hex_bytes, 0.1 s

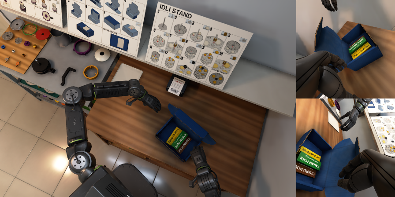R 244 1095 126, 30 90 31, -44 -16 88, 4, tips 12 30 105, 17 45 106, 3 48 106, -11 49 102, -24 50 92. L 16 1150 389, 6 100 6, -88 2 48, 70, tips 13 2 104, 18 -80 106, 3 -81 105, -11 -81 103, -23 -81 89. Base. Camera 2122, 0 93 36, 100 0 0

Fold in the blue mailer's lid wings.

77876A84480D87780BD497FC7E57FB7FF80E7FC80281A8018008008008008008007AA80881581A7F9800234800800800800800800800800800800800800800800800800800800
